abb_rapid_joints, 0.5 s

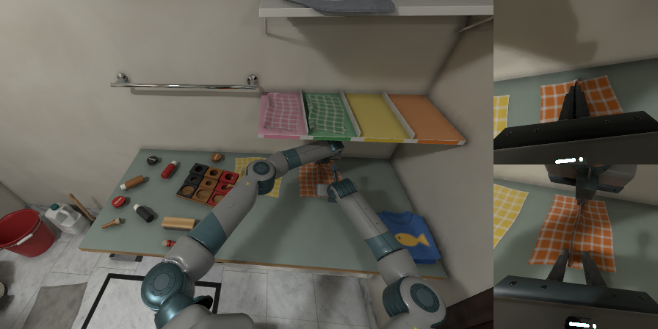R joints 89 -5 -86 61 71 -57 26, 781 235 18, 45 44 -78, 70 -72 0, 35. L joints 93 19 -95 37 67 -76 65, 915 369 18, 37 36 -86, 70 -72 0, 3. Torso joints 462. Base. Camera 112 -37 834, 45 55 -71, 76 -65 -3
T_ROB_R: MoveAbsJ [88.5,-4.7,-86.3,61.3,70.6,-56.8,26.4], vmax, fine, tool0;
T_ROB_R: g_MoveTo 35.2;
T_ROB_L: MoveAbsJ [93.3,18.8,-94.9,36.6,66.8,-76.1,65.3], vmax, fine, tool0;
T_ROB_L: g_MoveTo 3.0;
Set_torso [461.8];
Set_base [0.0,0.0,0.0];

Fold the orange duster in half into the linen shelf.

T_ROB_R: MoveAbsJ [88.3,-5.1,-86.4,60.6,70.8,-56.9,25.9], vmax, fine, tool0;
T_ROB_R: g_MoveTo 26.2;
T_ROB_L: MoveAbsJ [93.1,18.5,-94.9,35.9,66.9,-75.8,64.9], vmax, fine, tool0;
T_ROB_L: g_MoveTo 1.2;
